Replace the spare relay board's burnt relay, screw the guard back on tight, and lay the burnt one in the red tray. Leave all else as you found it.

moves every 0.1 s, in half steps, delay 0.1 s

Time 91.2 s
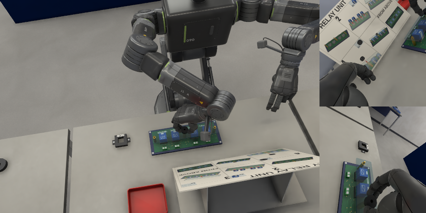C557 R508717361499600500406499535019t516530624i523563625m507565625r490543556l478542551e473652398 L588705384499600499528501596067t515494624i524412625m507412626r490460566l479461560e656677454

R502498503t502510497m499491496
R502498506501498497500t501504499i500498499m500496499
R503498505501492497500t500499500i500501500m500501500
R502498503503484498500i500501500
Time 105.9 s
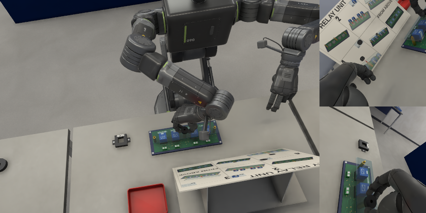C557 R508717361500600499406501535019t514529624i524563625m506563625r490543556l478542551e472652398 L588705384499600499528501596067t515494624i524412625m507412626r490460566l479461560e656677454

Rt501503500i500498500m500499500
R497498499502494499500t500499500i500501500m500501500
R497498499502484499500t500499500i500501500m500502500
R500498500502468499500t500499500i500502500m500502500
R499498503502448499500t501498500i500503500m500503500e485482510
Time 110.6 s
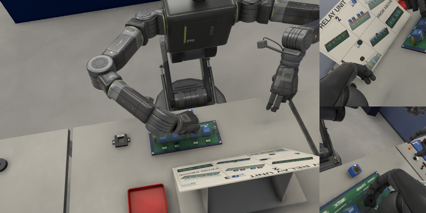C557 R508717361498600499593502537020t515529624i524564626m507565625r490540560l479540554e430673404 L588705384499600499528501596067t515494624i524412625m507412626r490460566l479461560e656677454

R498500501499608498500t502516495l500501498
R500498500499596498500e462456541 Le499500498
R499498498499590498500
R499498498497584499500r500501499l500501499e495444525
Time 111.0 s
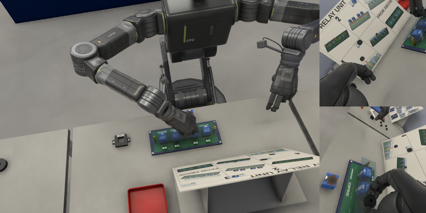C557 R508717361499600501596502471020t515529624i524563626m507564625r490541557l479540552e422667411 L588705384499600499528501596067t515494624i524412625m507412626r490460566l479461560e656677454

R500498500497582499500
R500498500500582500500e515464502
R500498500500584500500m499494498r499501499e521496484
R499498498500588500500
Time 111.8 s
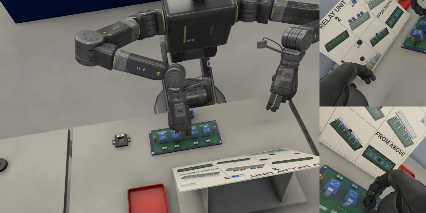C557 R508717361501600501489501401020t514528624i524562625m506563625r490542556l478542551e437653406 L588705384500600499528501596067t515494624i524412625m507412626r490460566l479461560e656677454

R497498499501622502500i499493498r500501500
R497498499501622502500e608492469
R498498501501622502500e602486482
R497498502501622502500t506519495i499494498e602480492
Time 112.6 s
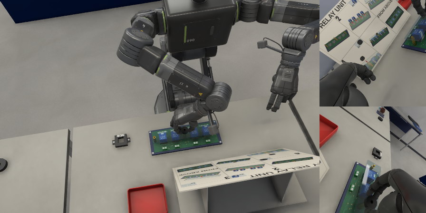C557 R508717361501600499401501515019t513529624i524561625m506564625r490543556l478542551e471648399 L589705384499600499528501596067t515494624i524412625m507412626r490460566l479461560e656677454

hold
hold
hold
Rt504512497i499495499m500494498
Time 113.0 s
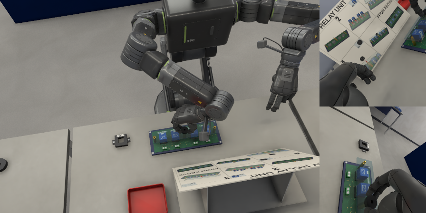C557 R508717361500600499406501535019t514529624i524562625m506564625r490543556l478542551e473650398 L588705384499600499528501596067t515494624i524412625m507412626r490460566l479461560e656677454

R498498501502498499500t501504499i500499499m500498499
R498498501502494499500t500499500i500501500m500501500
R499498503502486499500t500499500i500501500m500501500
R499498503502468499500t500498500i500502500m500502500e497486507
R499498503502448499500t500498500i500503500m500502500
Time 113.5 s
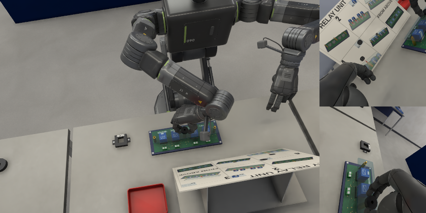C557 R508717361500600500405500531022t513527624i524563625m506566625r490543556l478542551e472650398 L588705384499600499528501596067t515494624i524412625m507412626r490460566l479461560e656677454

R498498504500418500500t500496500i500506500m500505500r500499502l500499501
R498498504500394500500t501496500m500503500r500497503l500499503e450472518
R499496503500382500500t501498500i500504500r500498506
R499498503502382499500t501500500r500499505l501499505e421480525
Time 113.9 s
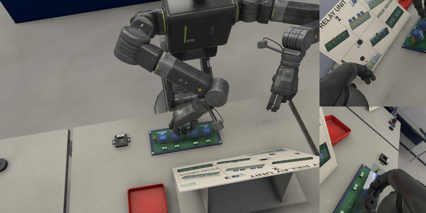C557 R508717361500600500403500476030t514523624i524568625m506570625r490542558l478541552e466645401 L589705384499600499528501596067t515494624i524412625m507412626r490460566l479461560e656677454

R498500501502382499500
R498498501500382500500r500500502l500500503
R498496501499380498500r500500502l500500502e387520532
R497498502499382498500r500500502
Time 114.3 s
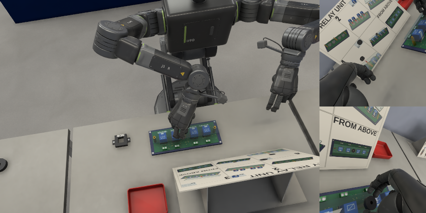C557 R508717361500600501454501411031t514523624i524570625m506570625r490541563l478540557e448644406 L588705384499600500528501596067t515494624i524412625m507412626r490460566l479461560e656677454

R497498502500392500500r500500502e403540531
R497500502502398499500r500500502l501500501
R498500501502406499500e439538523
R497498499501414497500
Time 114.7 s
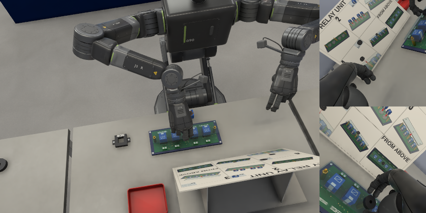C557 R508717362499600501532501405031t515523624i524570625m506570625r490540565l478540558e428651412 L588705384499600499528501596067t515494624i524412625m507412626r490460566l479461560e656677454

R499498498501420497500l500499501
R500498500502420499500e476568489
R498500501502416499500
R497500502502414499500
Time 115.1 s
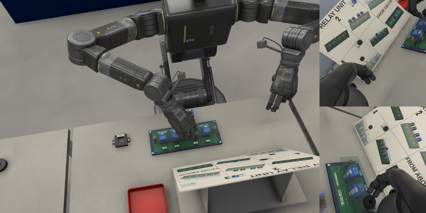C557 R508717361499600500580501440031t515523624i524570625m506570625r490540566l479539560e421660413 L588705384499600499528501596067t515494624i524412625m507412626r490460566l479461560e656677454

R498498501500410500500
R501498502500400500500
R501500502500394500500
R499498503502386499500e578524448
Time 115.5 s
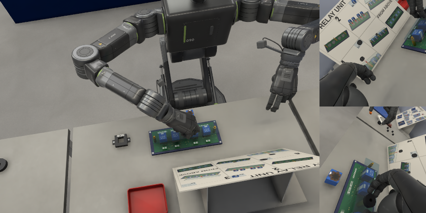C557 R508717361498600500600502509031t515523624i524570625m506570625r490540566l479539560e428673405 L588705384500600499528501596067t515494624i524412625m507412626r490460566l479461560e656677454

R499498503502380499500
R501498502500378500500e611506448
R501498502500400500500
R499496503499444503500
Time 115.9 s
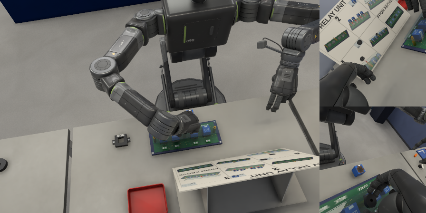C557 R508717361500600500568500574031t515523624i524570625m506570625r490540566l479539560e443675397 L588705384500600500528501596067t515494624i524412625m507412626r490460566l479461560e656677454

R497498502499482503500
hold
hold
Rt500502500i500498500m500497500
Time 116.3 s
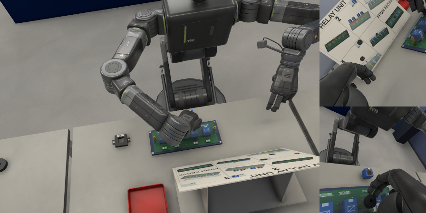C557 R508717361500600500547500588031t515523624i524570625m506570625r490540566l479539560e449675394 L588705384499600499528501596067t515494624i524412625m507412626r490460566l479461560e656677454

Rt500505500i500495500m500495500
Rm500495500
Rt500505500i500495500m500497500
Rt500504500i499500500m500500499
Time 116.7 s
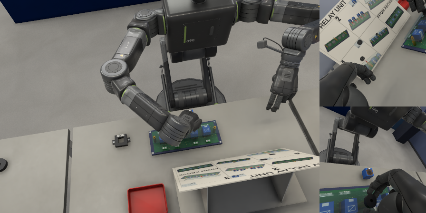C557 R508717361500600500547500588024t515527624i524567625m506567626r490540566l479539560e450675394 L588705384499600499528501596067t515494624i524412625m507412626r490460566l479461560e656677454

Rt501500500i500499500m500498499
Rt501505498i499496499m500495498r500500499l500500499
Rt501511497i499492498m500492498r500500497l501500497
R498498501500504500500t502516495i499490497m500490497
R498498501500526500500r500500497l501501497
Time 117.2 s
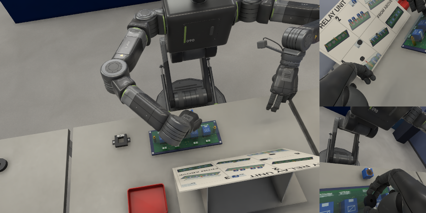C557 R508717361499600500548501588020t515530624i524565625m506565625r490540564l479539557e449675394 L588705384499600499528501596067t515494624i524412625m507412626r490460566l479461560e656677454

R498498501500556500500r500500497l501501497e451494517
R498496501500586500500
R497496502498608501500r500500497l500500498
R498498501497620499500r500500497l500500498e401484556
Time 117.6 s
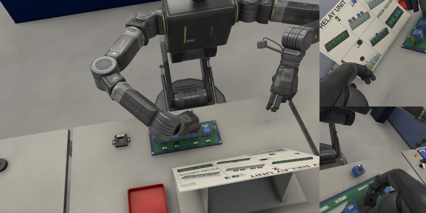C557 R508717361498600500581501558019t515530624i525564625m506564625r490540561l479540555e441674398 L588705384499600500528501596067t515494624i524412625m507412626r490460566l479461560e656677454

R498498501499620498500
R498496501499610498500r500501497l500501498
R500498500499598498500e459454543 Le499500498
R500498500497590499500
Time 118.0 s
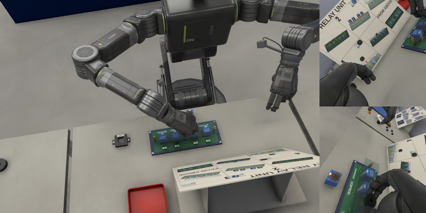C557 R508717361499600501598502481019t515530624i525564625m506564625r490541558l479540552e423670408 L588705384499600499528501596067t515494624i524412625m507412626r490460566l479461560e656677454

R500496500497586499500
R500496500499582498500t500516495r500501499l500501499e505450516
R500496500499582498500e515460505
R500496500500586500500e525474491
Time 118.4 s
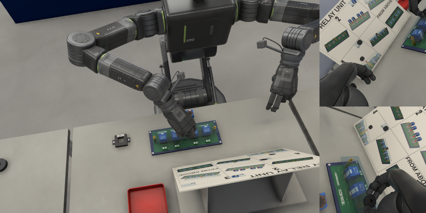C557 R508717362500600501570501429019t516530624i525564625m506563625r490542557l478541551e421660414 L588705384499600500528501596067t515494624i524412625m507412626r490460566l479461560e656677454

R500496500498590501500r499501499
R500496500498596501500
R499496498498608501500e583458466
R499496498500620500500
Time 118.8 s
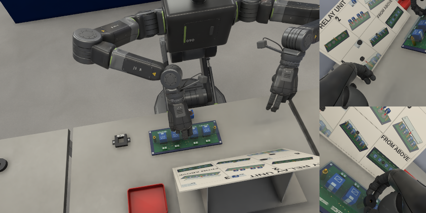C557 R508718362501600501502501400019t514529624i525563625m506563625r490542556l478542551e432652409 L588705384500600499528501596067t515494624i524412625m507412626r490460566l479461560e656677454

R499496498498624501500e613468461
R499496498499624503500
R497496499501622502500t504517495i498495498r500501500e611492469
R498496501501622502500
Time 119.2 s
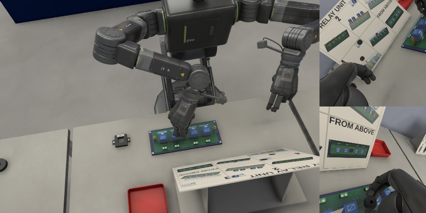C557 R508718361501600500433501426019t512528624i524562625m506563625r490543556l478542551e449648403 L589705384499600499528501596067t515494624i524412625m507412626r490460566l479461560e656677454

R498496501501622502500e594506480
R498496501501620502500t506518495i499495499e589498491
R498496501501622502500e571508492
R498496501500594500500
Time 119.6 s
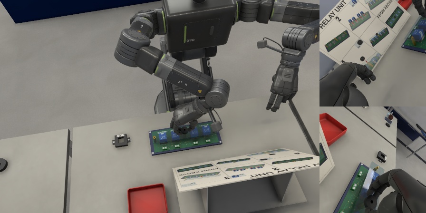C557 R508718361501600499400501503019t512529624i524563625m506564625r490543556l478542551e468648400 L588705384499600499528501596067t515494624i524412625m507412626r490460566l479461560e656677454

R498496501502550499500
Rt507517495i499493498m500491496
hold
hold
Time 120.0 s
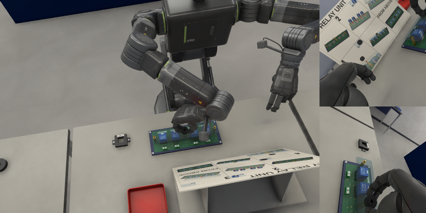C557 R508718361500600499406501535019t513530624i524564625m506564625r490543556l478542551e473650398 L588705384499600499528501596067t515494624i524412625m507412626r490460566l479461560e656677454

Rt505513497i499495499m500494498
R497496499502498499500t501504499i499498499m500498499
R497496499502494499500t499499500i500501500m500501500
R498498501500486500500t500499500i500501500m500501500
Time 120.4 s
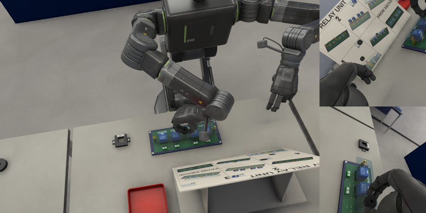C557 R508717361500600499406501534020t513529624i524564625m506565626r490543556l478542551e473650398 L588705384499600499528501596067t515494624i524412625m507412626r490460566l479461560e656677454

R498498501500468500500t500499500i500502500m500502500
R499498503502446499500t501498500i500503500m500502500
R498498504502418499500t500496500i500504500m500503500e471474514
R498498504502396499500
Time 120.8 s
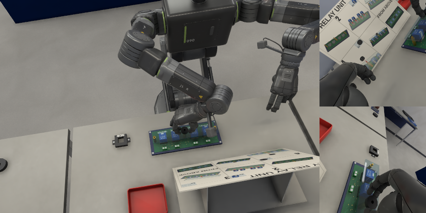C557 R508717361501600499400501506026t513526624i524567625m506568626r490543556l478542551e471648399 L588705384499600500528501596067t515494624i524412625m507412626r490460566l479461560e656677454

R498496504500384500500t500498500i500502500
R499498503500382500500r500499502l500499501e422482523
R499498503500380500500t501500500r500500504l501497503
R498498501500380500500r500499504l501498505e400504529
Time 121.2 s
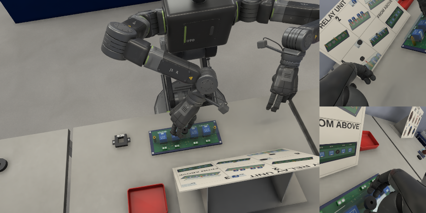C557 R508718361501600501436501423030t513524624i524569625m506570626r490542558l478540552e453643405 L588705384499600500528501596067t515494624i524412625m507412626r490460566l479461560e656677454

R498498501500382500500t501500500r500497504
R497498502500382500500t501500500r500498504l500500502e393532533
R497500502500392500500r500499504l500500502
R496498500501398497500r500501503
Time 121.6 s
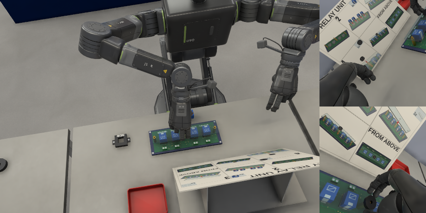C557 R508717361499600501515501401030t515524624i524569625m506570626r490540563l478539556e432649411 L588705384499600499528501596067t515494624i524412625m507412626r490460566l479461560e656677454

R498498501501408497500r500500502l500500502e440540522
R497498499501414497500r500500502
R498498501502420499500l501500502
R500500500502420499500e476568489
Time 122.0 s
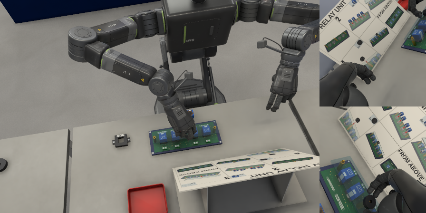C557 R508717362499600500565501424030t515524624i524569625m506570626r490540565l478539558e423654414 L588705384499600499528501596067t515494624i524412625m507412626r490460566l479461560e656677454

R499500498502416499500
R496500500502416499500
R498498501500408500500
R501498502499400498500
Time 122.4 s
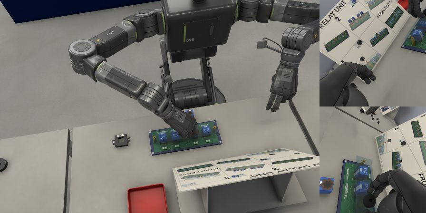C557 R508717361499600501598501482030t515524624i524569625m506570626r490541566l479539559e423669409 L588705384500600499528501596067t515494624i524412625m507412626r490460566l479461560e656677454

R501498502500394500500
R499498503500386500500e580522447
R499498503500382500500
R501498502500380500500e608506450
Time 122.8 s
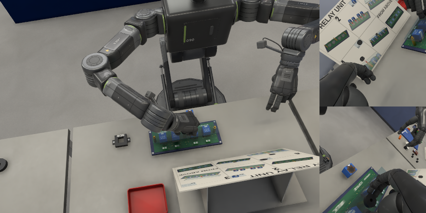C557 R508717361500600500587501549030t515524624i524569625m506570626r490541566l479539559e432674402 L588705384500600500528501596067t515494624i524412625m507412626r490460566l479461560e656677454

R501498502501402502500
R499498503501446502500
hold
hold
